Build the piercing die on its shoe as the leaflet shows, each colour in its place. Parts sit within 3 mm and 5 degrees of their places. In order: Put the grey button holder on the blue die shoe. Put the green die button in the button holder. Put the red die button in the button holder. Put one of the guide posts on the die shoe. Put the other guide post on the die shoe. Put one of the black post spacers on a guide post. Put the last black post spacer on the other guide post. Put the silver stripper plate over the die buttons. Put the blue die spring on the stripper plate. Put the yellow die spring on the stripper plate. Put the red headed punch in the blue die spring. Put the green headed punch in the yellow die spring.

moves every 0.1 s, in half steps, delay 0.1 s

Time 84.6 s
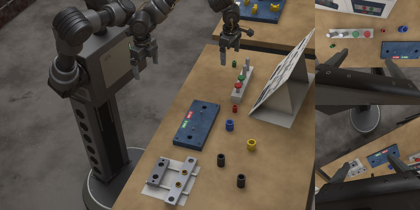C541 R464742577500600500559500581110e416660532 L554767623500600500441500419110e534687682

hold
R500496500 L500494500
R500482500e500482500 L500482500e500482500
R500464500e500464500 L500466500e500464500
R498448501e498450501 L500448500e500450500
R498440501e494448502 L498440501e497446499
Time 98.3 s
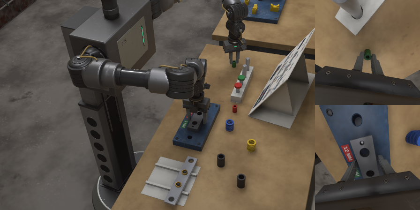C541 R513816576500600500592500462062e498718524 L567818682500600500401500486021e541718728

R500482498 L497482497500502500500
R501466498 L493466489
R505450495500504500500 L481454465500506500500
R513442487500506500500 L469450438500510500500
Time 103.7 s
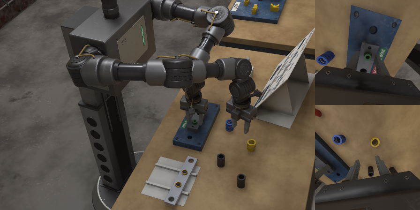C541 R554794538501600500574500433046e497706523 L510811568500600500407500538044e541712611

L500474502
L509456512
L524444529
L544442555e536446565
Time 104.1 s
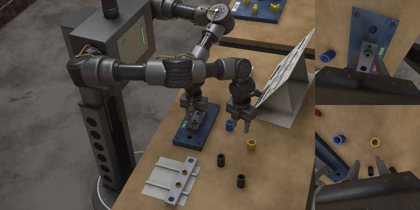C541 R554794538501600500574500433046e497706524 L510807569500600500407500538044e542709613

L564448577e546450588
L576458593500500500500e550456607
L581464598
R499496506 L582470600
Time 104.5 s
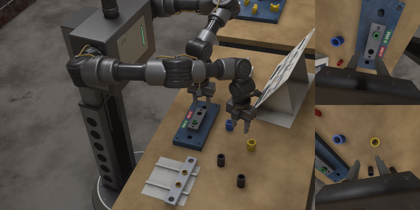C541 R554794538501600500574500433046e497706523 L521797582500600500407500538044e550700628

R500486516502500500500 L584474599
R501482537503500497500 L582480600
R502484561505500495500 L582482602500500500500e520484627
R504494583507500494500 L582484602e511484625
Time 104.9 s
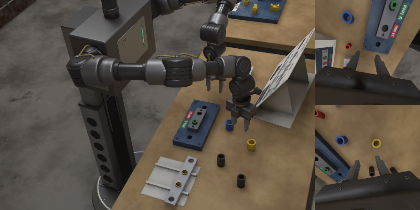C541 R555792541501600501574500433046e497705524 L536792600500600500407500538044e557696651

R504502602508500492500 L584486601e505490622
R505510614510500491500 L584488601e497496616
R506514618510500491500 L584490601e492500611
R506522618510500491500 L584494599e487502602
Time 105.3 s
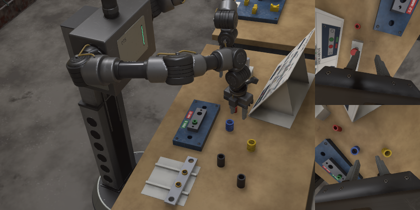C541 R555792559506600506574500433046e498706528 L552789619500600499408500538044e558694675

R505528616510500491500 L584498599e485506598
R504536612510500491500 L578502594e484510580
R505542606510500491500 L570508584e485512567
R504550592510500491500 L552516564e490514546
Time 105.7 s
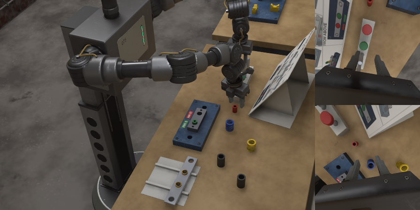C541 R556797581511599513574500433046e501711537 L568788638500600499408500538044e555695694

R502556567508500492500 L532526538
R502554543506500492500 L514524515
R501544520
R501530504
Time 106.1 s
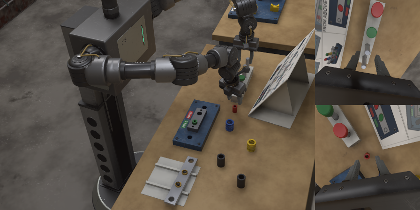C541 R557807596516597518574500433046e502720544 L575792647500600500407500538044e554699700

R498514499502500500500 L500500498
R500502498
hold
R500500500
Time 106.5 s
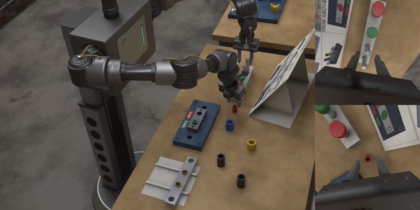C541 R557811596517597519574500433046e502723544 L575793647500600500407500538044e554699699

hold
hold
L498498499
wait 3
R500514500
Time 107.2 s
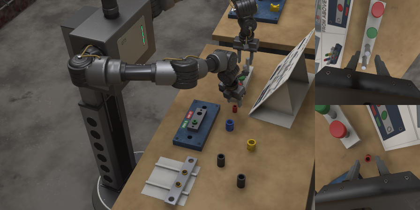C541 R557811596517597519574500433046e502723544 L575793647500600500407500538044e554699699

R502528501
R500534502
R500528502500500498500
R500516498
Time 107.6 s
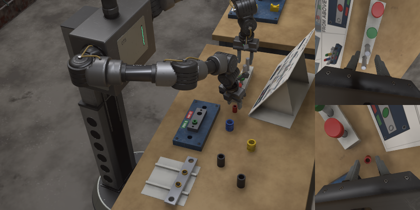C541 R557815596517597519574501433046e502726545 L575793647500600500407500538044e554699699

hold
R500500500
hold
hold
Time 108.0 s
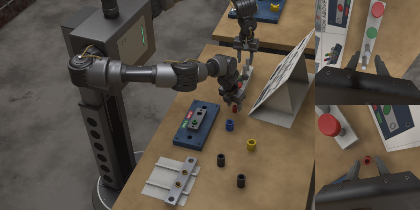C541 R557817596518597519574500433046e502727545 L575793647500600500407500538044e554699699

R500500500500500500460
R500500500500500500460
R500500498500500500460
R498500499500500500468
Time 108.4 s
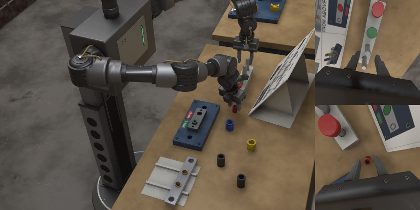C541 R557817596518597519574500433032e502727546 L575793647500600500407500538044e554699699

hold
R500500500
R500492500
R500476500500498500500
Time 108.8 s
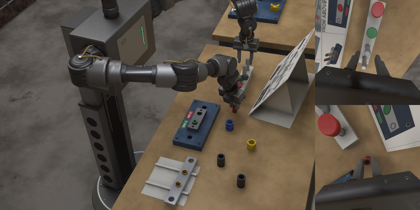C541 R557817596518597519574500433021e502727545 L575793647500600500407500538044e554699699

R489456497500494500500
R471440491500488500500
R446434482500484500500
R424434475502480501500
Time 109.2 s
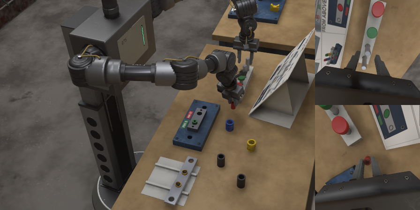C541 R554809596517597520577499436021e502722542 L575793647500600500407500538044e554699699

R404444470500476502500
R393454466500476502500e475456411
R389466465500476502500e471460421
R386476464500476502500e469472423
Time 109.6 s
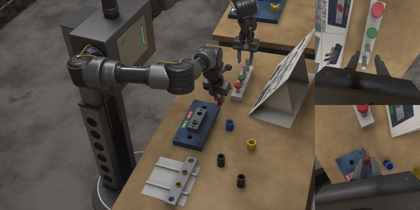C541 R537799590514596522585499448021e498714526 L575793647500600500407500538044e555699699

R396492468500478502500
R413506474500480502500
R438526480500486502500
R467532490
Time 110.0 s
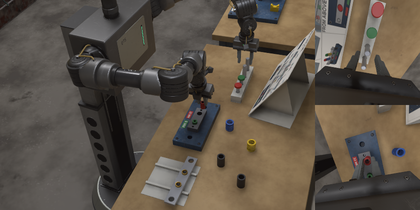C541 R518798584511596524592500460021e493710513 L575793647500600500407500538044e555699699

R489528497
hold
hold
hold
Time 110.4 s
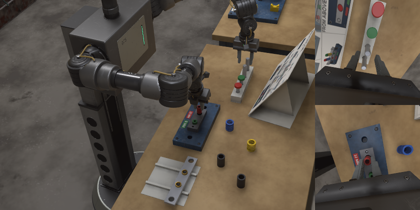C541 R516802583510597524592500462021e492714511 L575793647500600500407500538044e555699699

R500506500 L498518500
R500512502 L498536500
R500516502 L500554502
R500516502 L502556501
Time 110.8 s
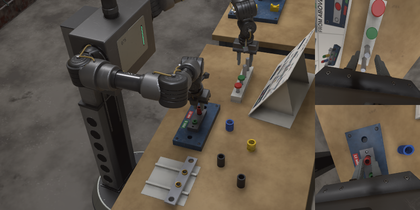C541 R516804583510596524592500462021e492715511 L575797647500600500407500538044e555701699

R500520500 L500552502
R498524500 L498538500
R498524500 L498520499
R498520500
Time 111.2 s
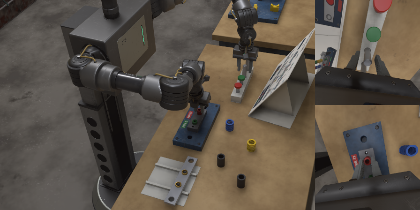C541 R516808583510597524592500462021e493718512 L575806647500600500407500538044e556706698

R500512500 L500500500
hold
hold
hold
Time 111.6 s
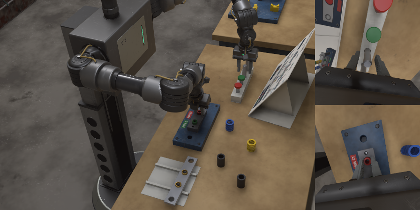C541 R516810583510596524592500462021e493720512 L575806647500600500407500538044e557707698

R500502500500500500535 L500500500500500500460
L500500500500500500460
L500500500500500500460
L500500500500500500471
hold
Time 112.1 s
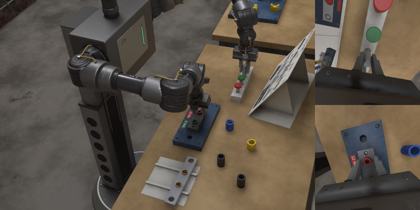C541 R516810583510596524592500462045e493720512 L575806647500600500407500538020e557707698

hold
R498496500 L500496500
R500484498 L500484500
R502470493498500500500 L500466498
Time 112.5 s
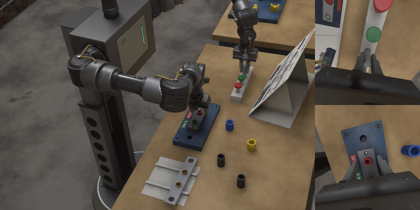C541 R516810583510596524592500462056e493720512 L575806647500600500407500538020e557707698

R509464471496500501500 L500450498e493466506
R519464444494500501500 L498440499e491462506
R528474413493500504500 L493436498e490460509
R538478394493500504500 L485430489e489460507
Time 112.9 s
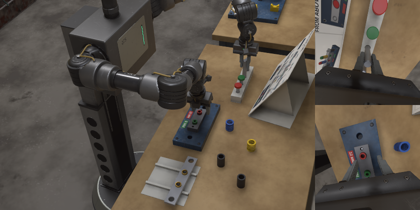C541 R518803577509597522592500462056e491715509 L575797647500600500407500538020e555702699

R540486385493498504500 L463426474e491456496
R542488383493500504500 L441426459e493454481
R542492383491500504500 L420436441e498456466
R542492383490500502500 L409450431e502460448
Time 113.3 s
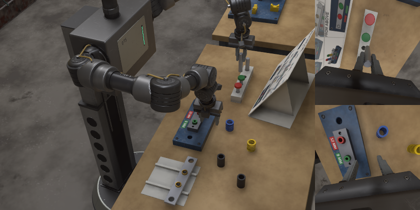C541 R526801556506598517593501462056e486710501 L567784642501600500407501538020e554694698

R542496385490500502500 L407466420e506464433
R542498383490500502500 L408476415
R542500383490500502500 L409484411
R542500383490500502500 L410490408
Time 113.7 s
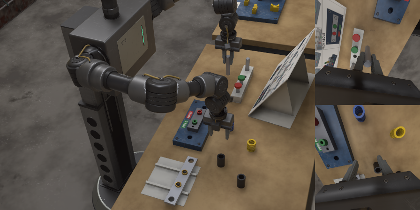C541 R534800534504599511593500462056e483707497 L550778627501600500407501538020e554687687

R542502383491500504500 L414496406
R542504383489500505500 L415500403e493484376
R543508387490500502500 L420504400
R541512389490500502500 L422506397
